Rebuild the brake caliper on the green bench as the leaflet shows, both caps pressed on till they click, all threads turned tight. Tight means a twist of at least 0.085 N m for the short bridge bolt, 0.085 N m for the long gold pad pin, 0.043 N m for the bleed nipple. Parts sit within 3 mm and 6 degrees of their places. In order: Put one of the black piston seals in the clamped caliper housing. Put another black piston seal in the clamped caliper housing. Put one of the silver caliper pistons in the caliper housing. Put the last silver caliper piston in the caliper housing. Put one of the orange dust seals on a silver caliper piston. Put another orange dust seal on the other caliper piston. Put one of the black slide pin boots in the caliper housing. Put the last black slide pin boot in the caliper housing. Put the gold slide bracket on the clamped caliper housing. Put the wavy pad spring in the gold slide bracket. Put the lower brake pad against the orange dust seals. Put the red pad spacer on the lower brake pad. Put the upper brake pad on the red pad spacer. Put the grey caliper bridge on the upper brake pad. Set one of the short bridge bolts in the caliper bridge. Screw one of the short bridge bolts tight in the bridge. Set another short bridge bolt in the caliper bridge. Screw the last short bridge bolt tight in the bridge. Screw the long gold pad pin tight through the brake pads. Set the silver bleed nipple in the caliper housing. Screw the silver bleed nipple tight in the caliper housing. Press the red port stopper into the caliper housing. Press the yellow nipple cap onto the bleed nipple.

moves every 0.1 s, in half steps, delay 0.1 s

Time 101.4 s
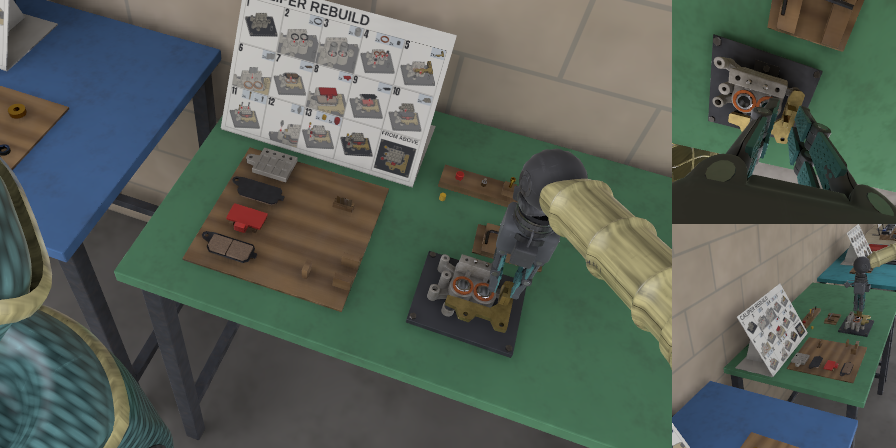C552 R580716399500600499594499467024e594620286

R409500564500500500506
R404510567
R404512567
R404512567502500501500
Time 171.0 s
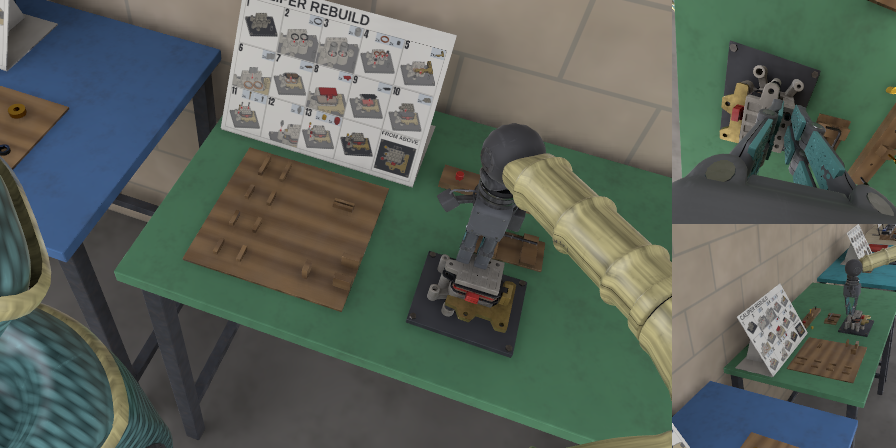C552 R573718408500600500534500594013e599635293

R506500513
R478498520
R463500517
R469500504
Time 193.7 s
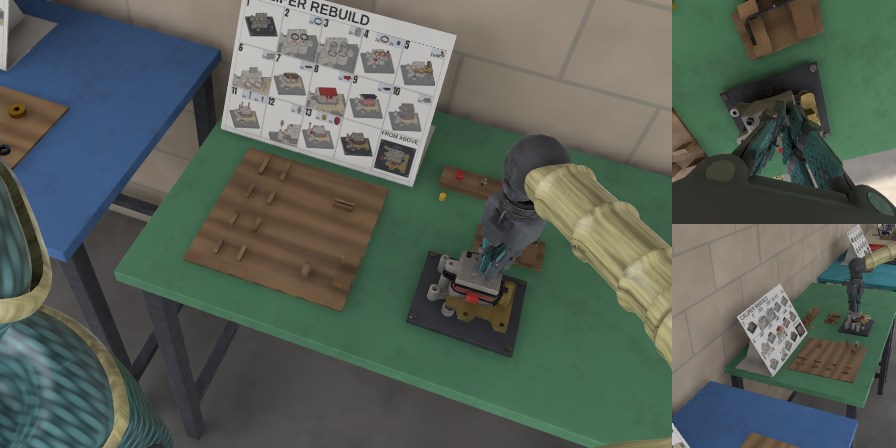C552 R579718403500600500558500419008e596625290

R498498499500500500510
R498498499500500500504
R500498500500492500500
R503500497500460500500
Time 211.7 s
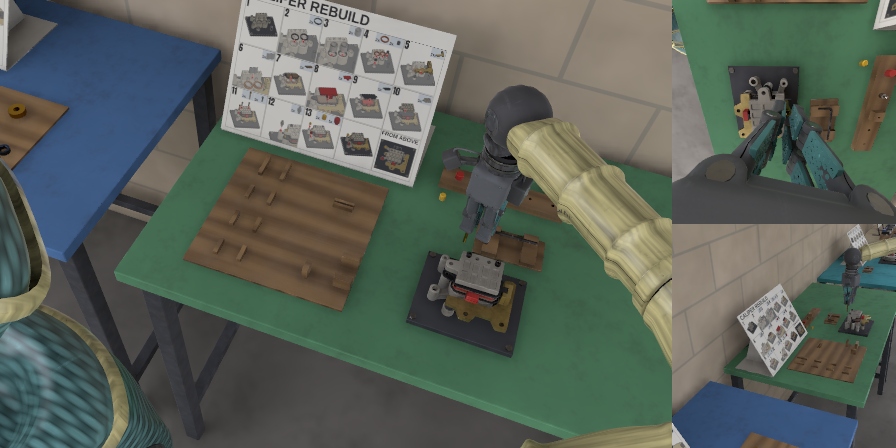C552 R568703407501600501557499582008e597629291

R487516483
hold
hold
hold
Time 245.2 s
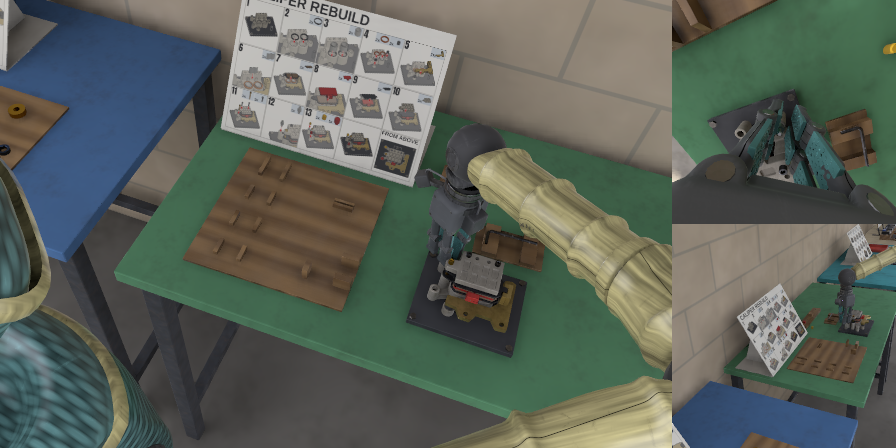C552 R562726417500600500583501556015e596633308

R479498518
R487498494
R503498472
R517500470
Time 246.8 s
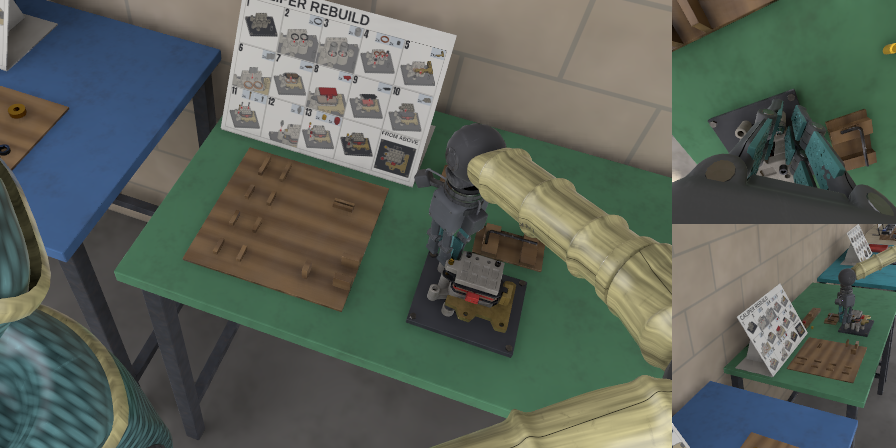C552 R561726418500600500583501556015e596632310

R481500513
R489498490
R505498472
R515498473
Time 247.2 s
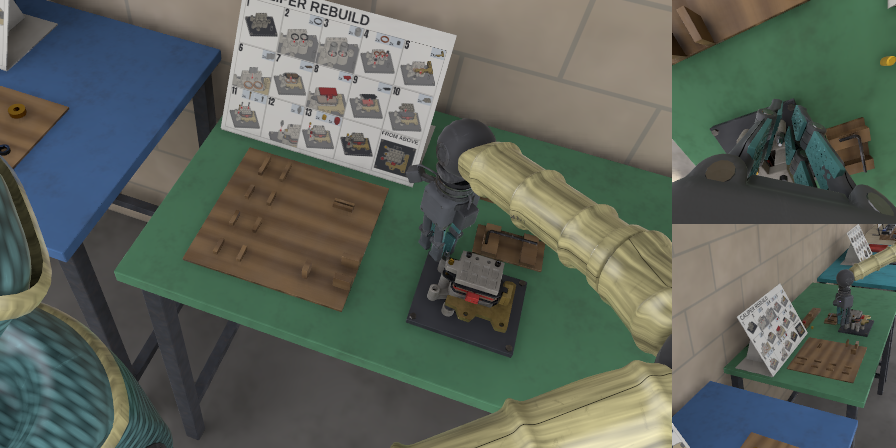C552 R560727418500600500583500556016e596632309

R516498489
R509498510
R493500527
R482500530e494502530
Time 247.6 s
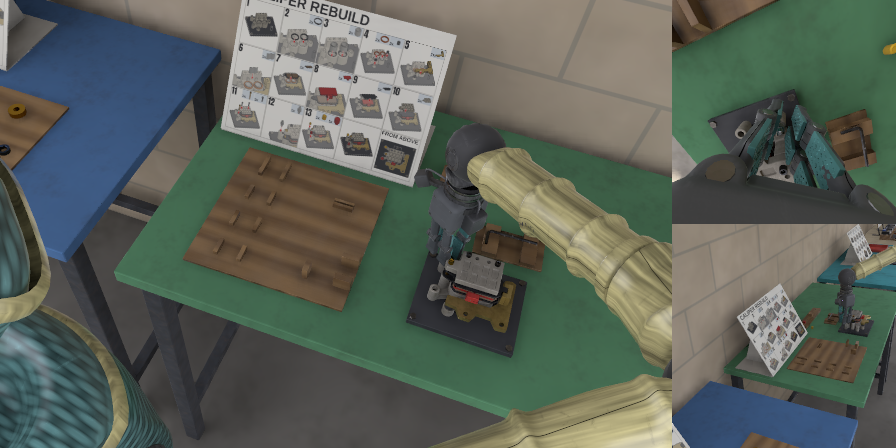C552 R562726418500600500583500556015e596632308

R482500511e498502512
R491500489
R504498474
R513498473
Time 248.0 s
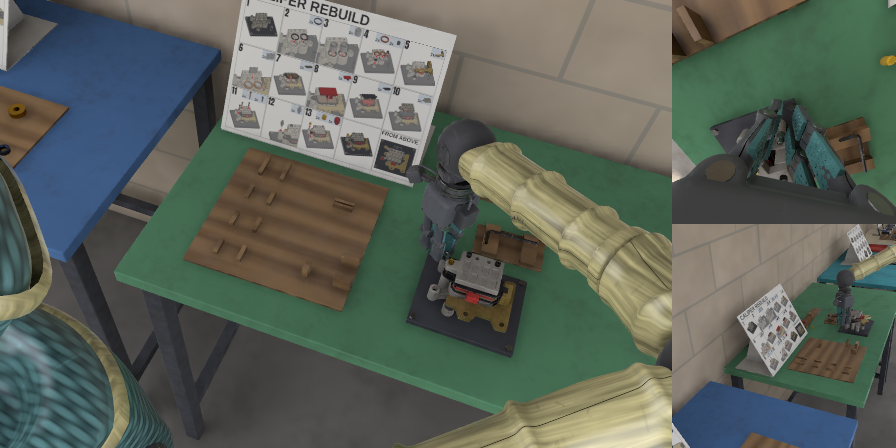C552 R560726418500600500583500556015e596632309

R517500487
R513500506
R495500528
R481500532
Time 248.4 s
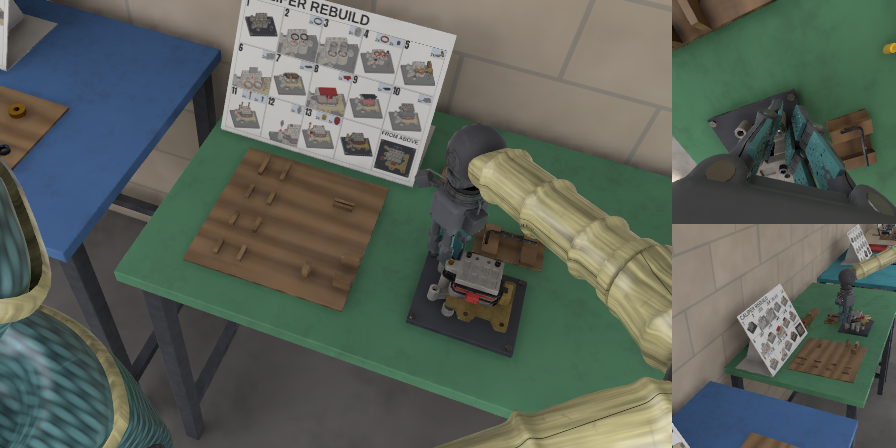C552 R561726418500600499583501556015e596633309

R478500514
R489500490
R505498472
R511498474
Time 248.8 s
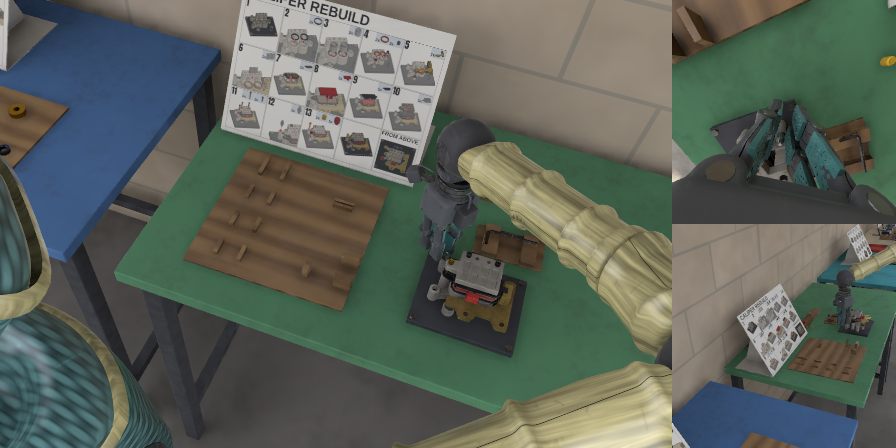C552 R560726418500600500583500556015e596632309

R507500492
R500500506
hold
hold
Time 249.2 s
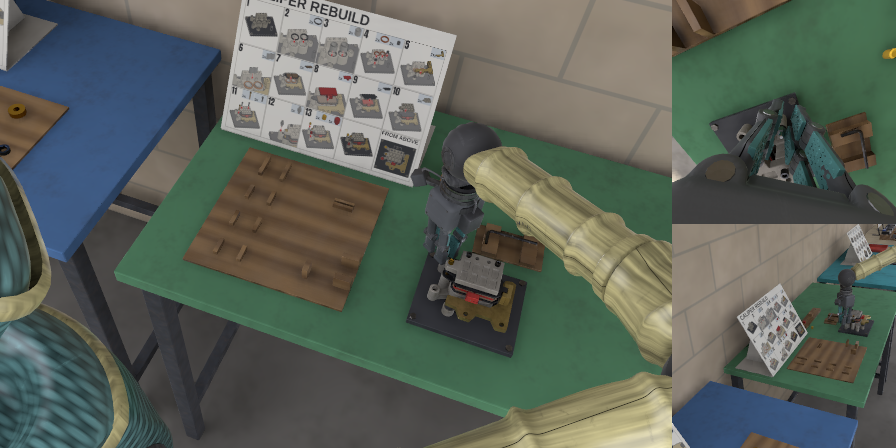C552 R560726418500600500583500556014e596632309

hold
hold
R498500499500476500500
R495500496500454500500
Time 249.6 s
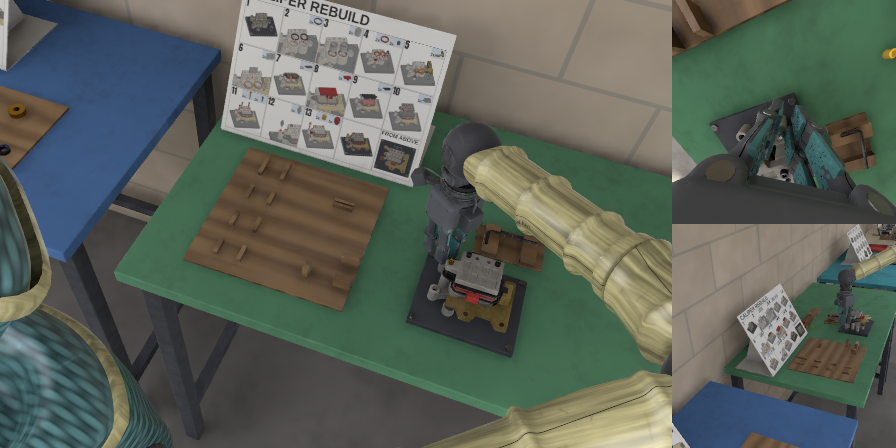C552 R560726418500600500579500561014e596633309

R497500497500466500500
R498498499500488500492
hold
hold
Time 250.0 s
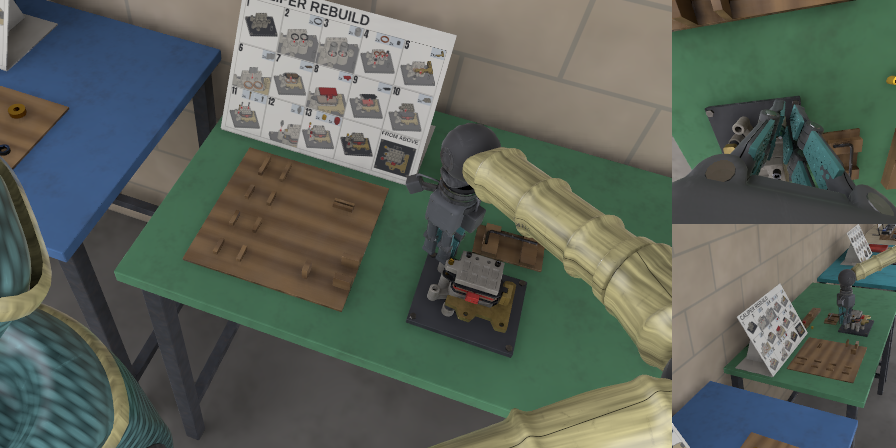C552 R560727417500600500569500573010e597634308

hold
R499498502500504500500
R501498504500528500500
R503498505501552498500
R504498506501564498504
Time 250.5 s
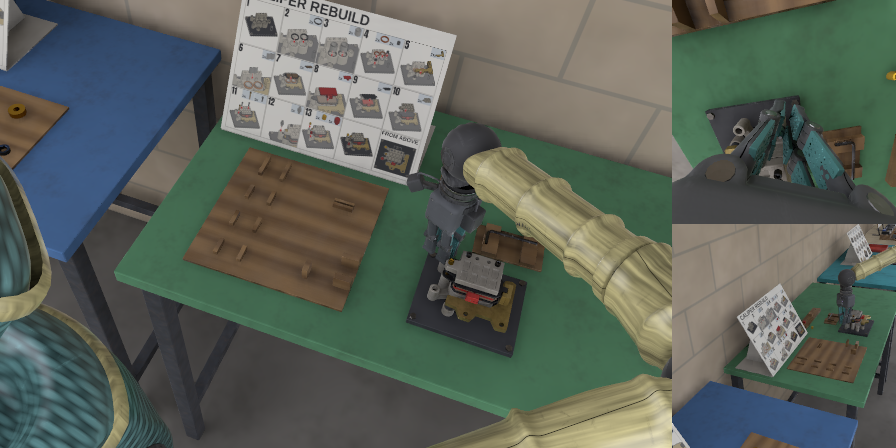C552 R560727418500600500579501562009e596632309

R505498504500562500500
R504498501500540500500
hold
R498498499501504498500
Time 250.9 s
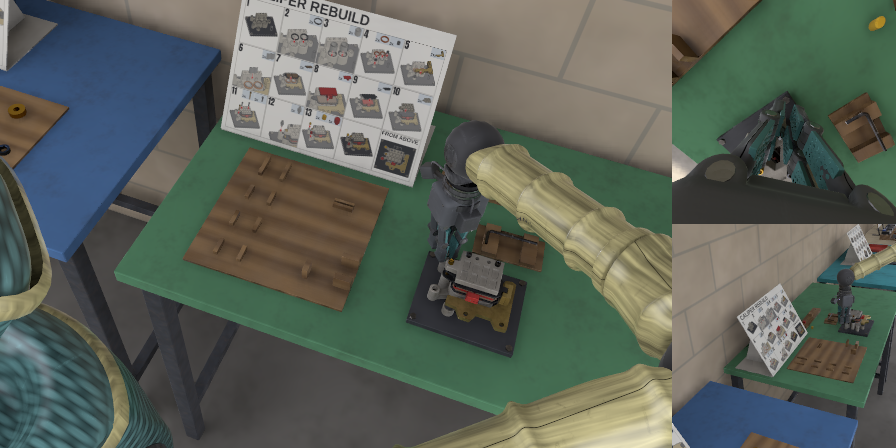C552 R562727419500600500595500532010e595631310

R498498499500502500500
hold
hold
R500498500500510500500
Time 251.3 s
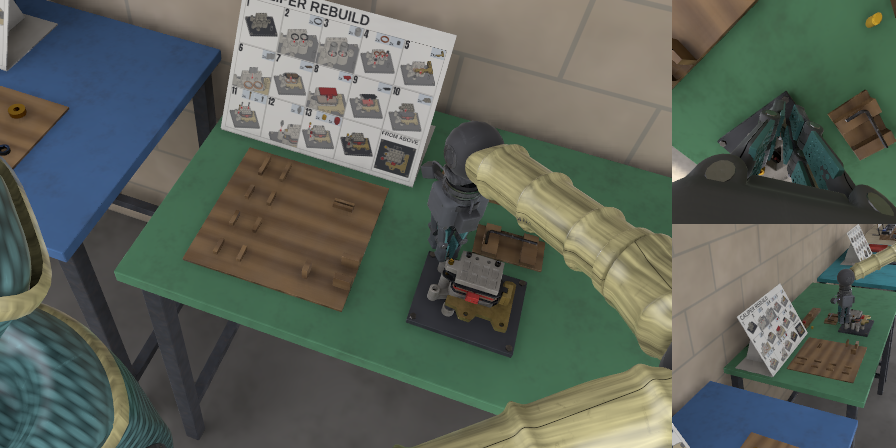C552 R562726419500600500595500530010e595630310

R500498500500518500500
R500498500500514500500
hold
hold
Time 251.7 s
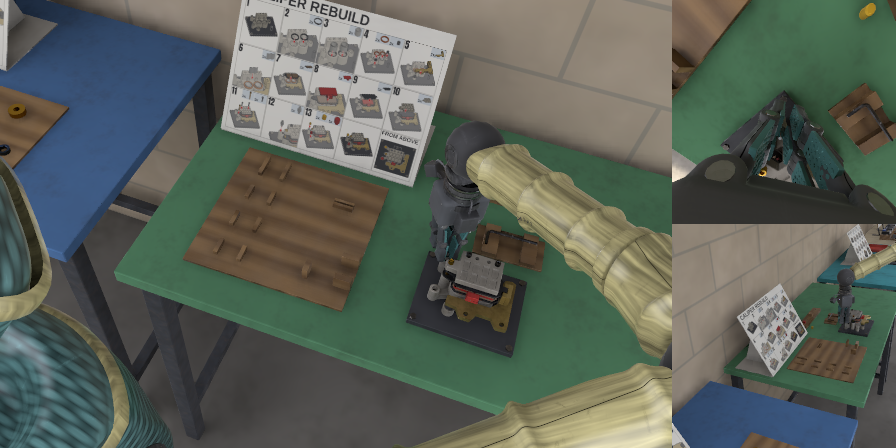C552 R562726419500600500598500522010e595630309

R498498499500500500510
R498498499500500500504
R498496499
R500476500
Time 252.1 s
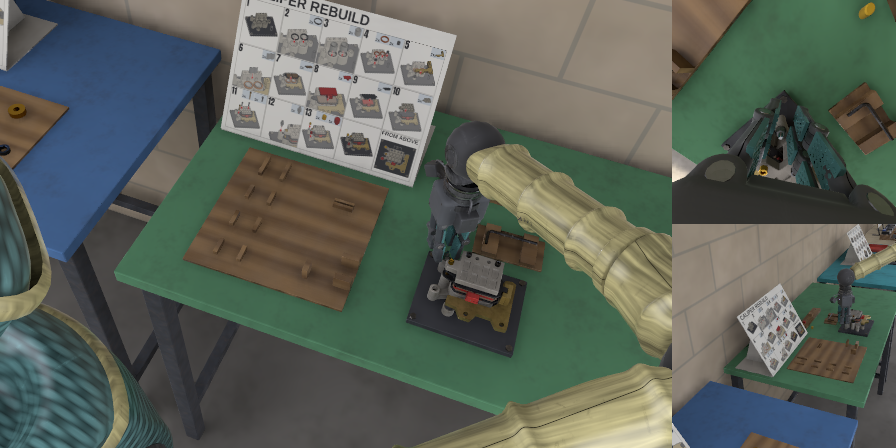C552 R562726418500600500598500522020e595630309

R503458505500496500500
R511460529500476500500e495498515
R520476559498454499500e494510542
R531498584498432499500
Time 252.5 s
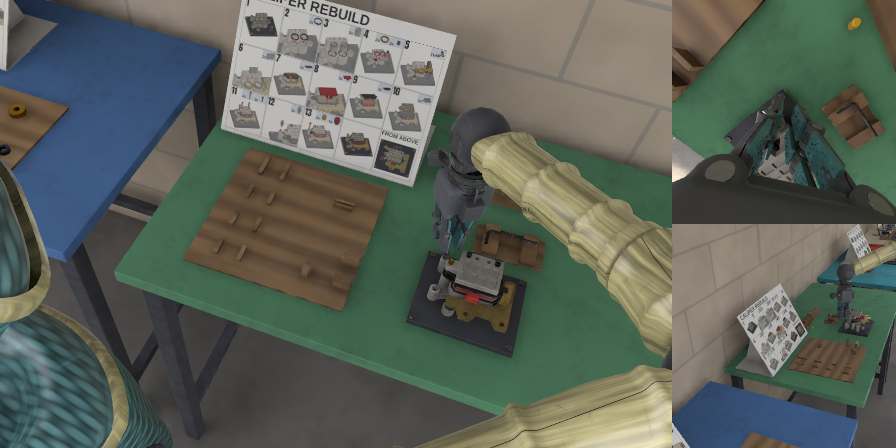C552 R563719421500600501596500529014e594629310

R535512592500418500506
R537518592500412500500
R536518594501412498510
R535518596503412499500
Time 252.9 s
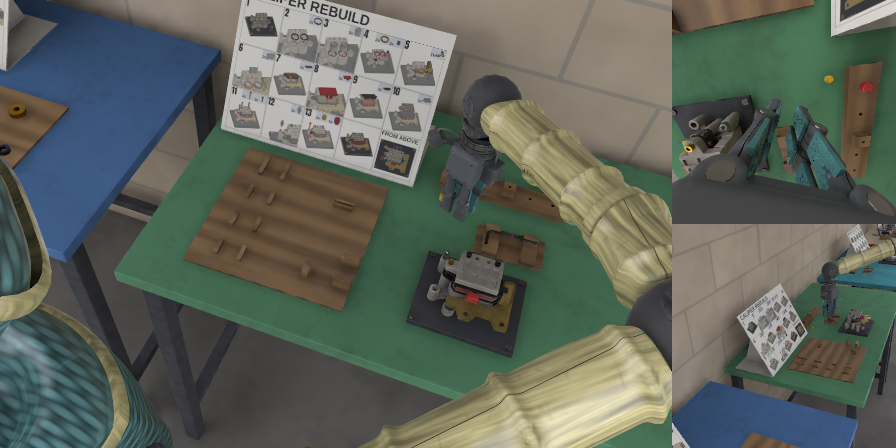C552 R571721442499600499558501582023e591637330

R536518594502414501500
R535518590500416500500
R533518589501416498500
R527514577503430499500
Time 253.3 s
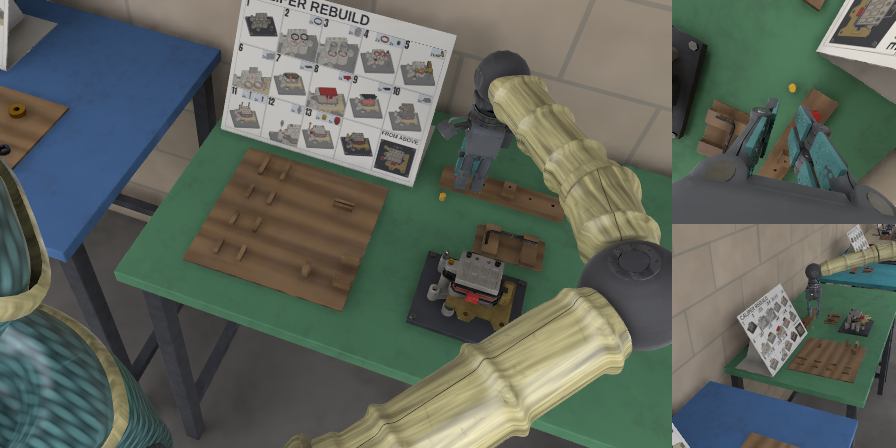C552 R579725462499600499498501600024e585646347

R520510555503450499500
R513506530503470499500
R506502513
hold
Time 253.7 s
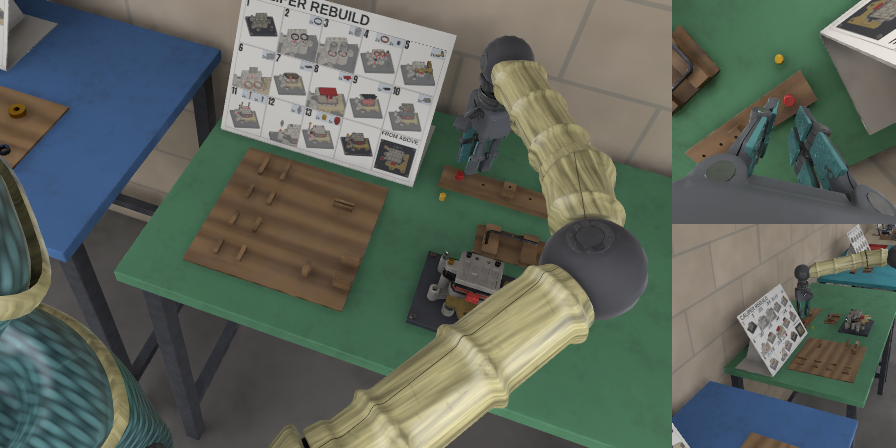C552 R583727472499600499465500594024e582650354

R498498499501500498500
hold
R489502496
R472508490
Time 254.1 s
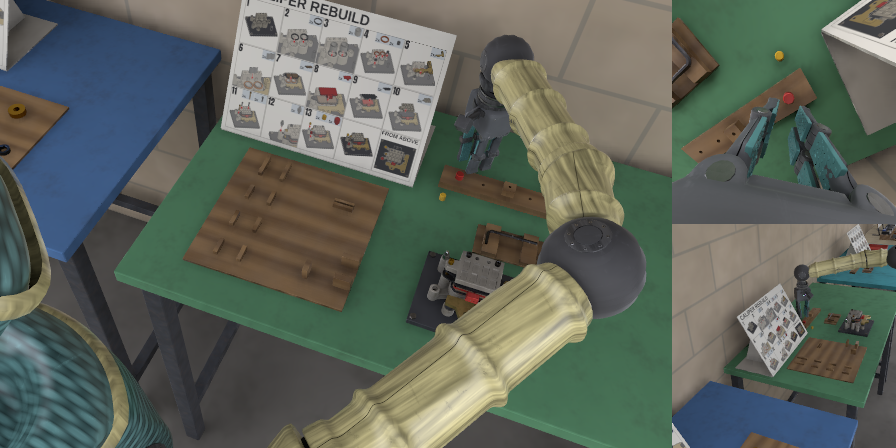C552 R583727473500600500465500594024e582650354

R459512484
R451514482
R462514487
R481516494
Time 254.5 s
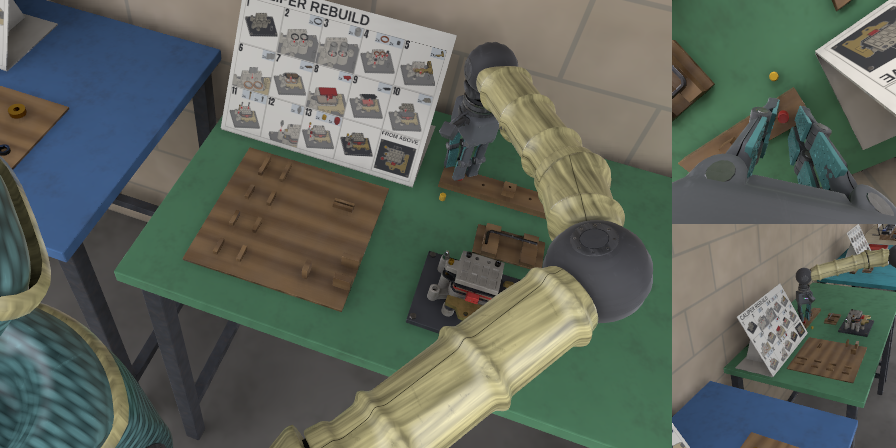C552 R574730469500600500465500594024e583649352

R496518499
R500518500
R500512500
R498506499
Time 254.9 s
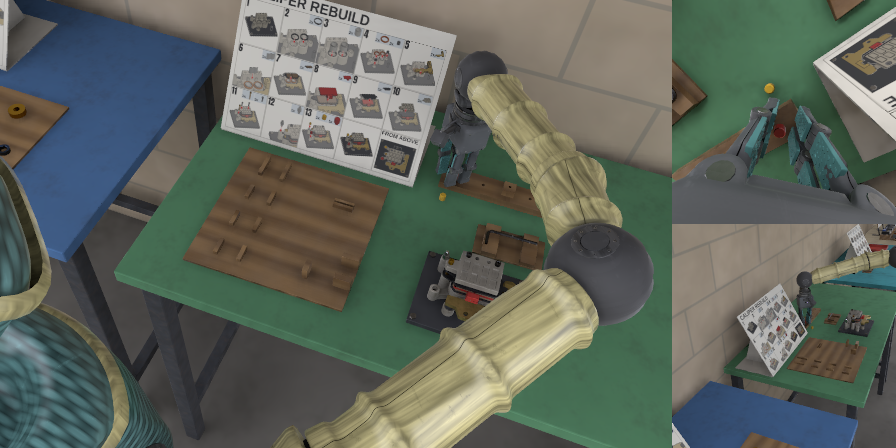C552 R573734469500600500465500594024e584651352

hold
R500500500500500500475
hold
hold
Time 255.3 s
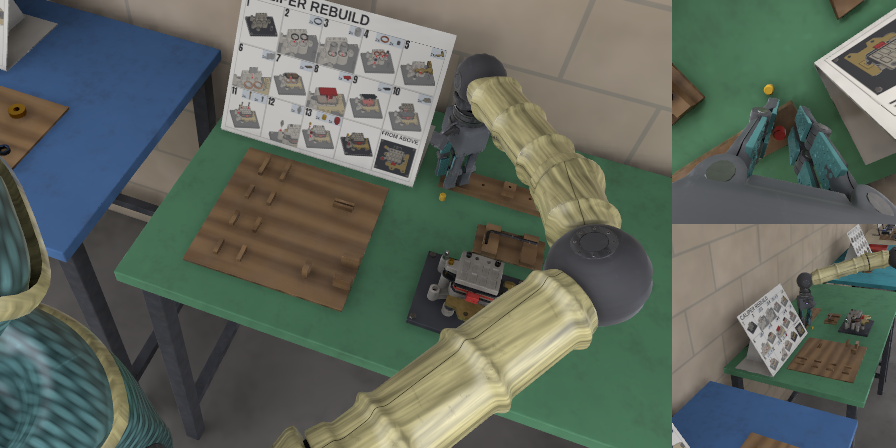C552 R573734469500600500465500594021e584651352

hold
hold
hold
R498482499
R499462497
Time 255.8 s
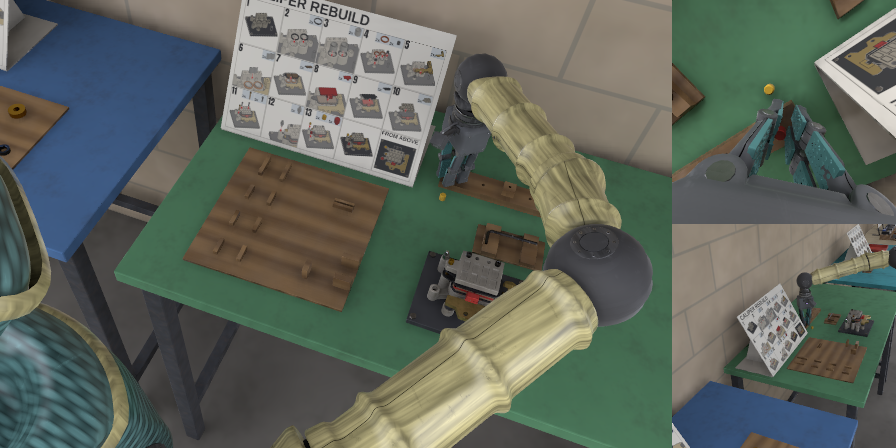C552 R573734469500600500465500594014e584650352

R495438484
R489424465
R477434429500498500500
R469456397500494500500
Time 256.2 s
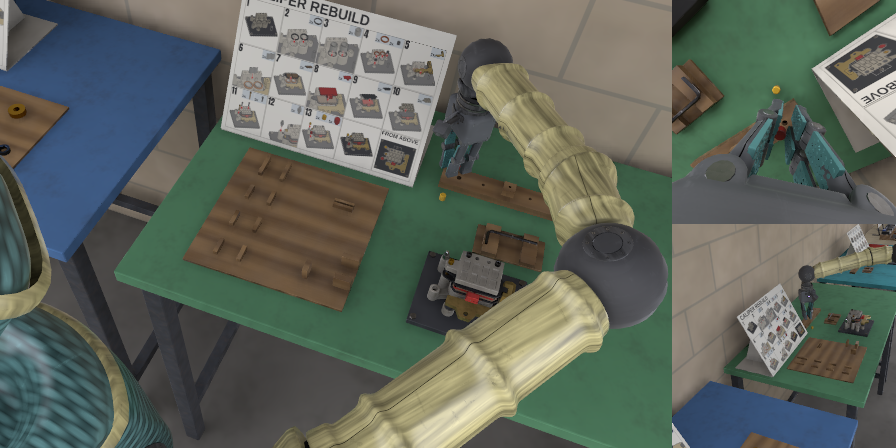C552 R571721464500600500465500594014e587642343

R466472381
R465476377497496501500
R463478378497494503500
R463476378
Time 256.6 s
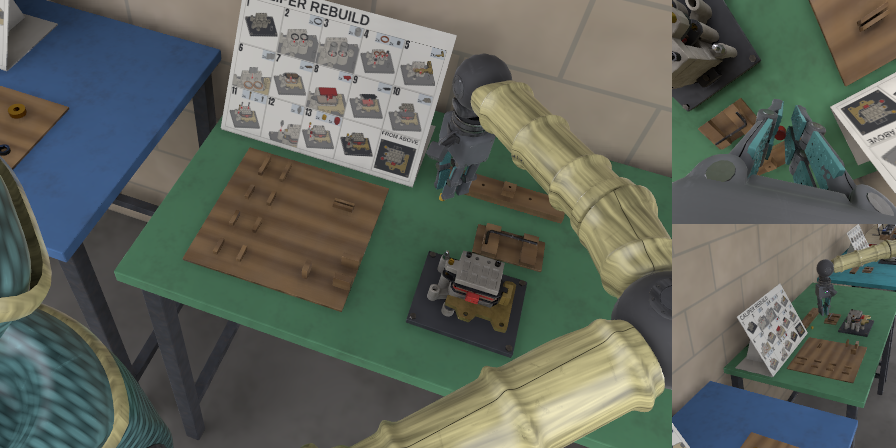C552 R564715438501600501461499592014e595637320

R465478377497496501500
R465480377497496501500
R465490383497494501500
R468504394e517522417
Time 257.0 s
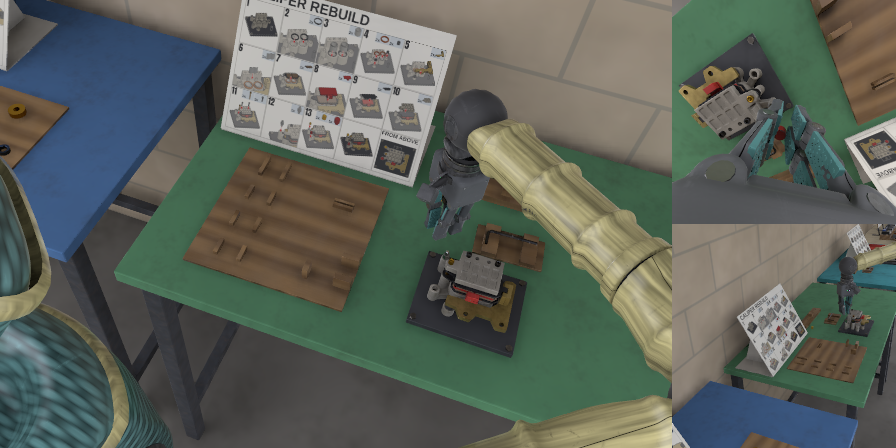C552 R557710412500600502458499591014e600637297

R478536427496498501500
R489566465
R495570490
R499552497
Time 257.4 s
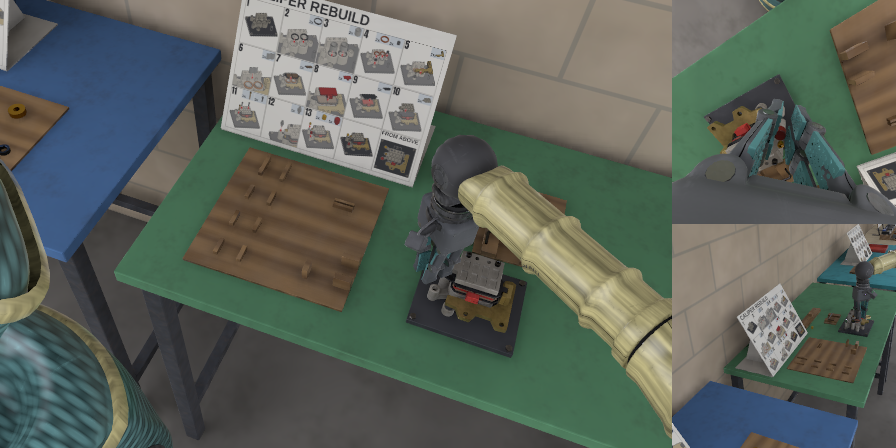C552 R553717399500600500457500590014e602642291

R499526497
hold
hold
hold
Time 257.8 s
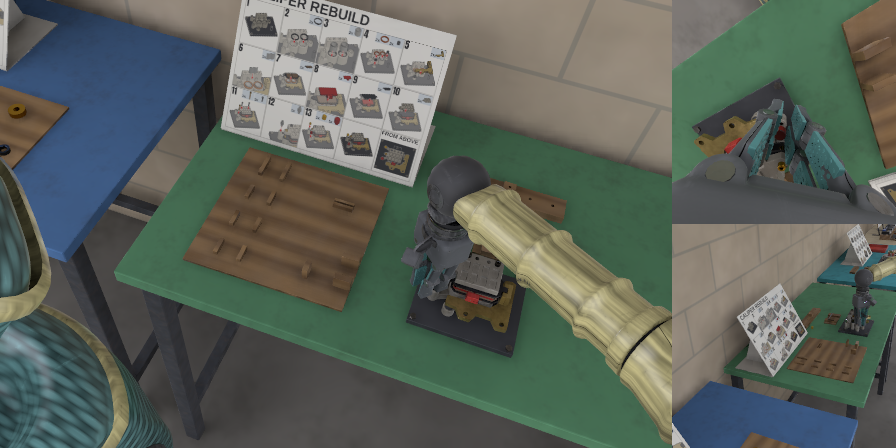C552 R553724398500600500457500590014e603644291

R498502499
R498506499
R500510500
R499510502
R497510501
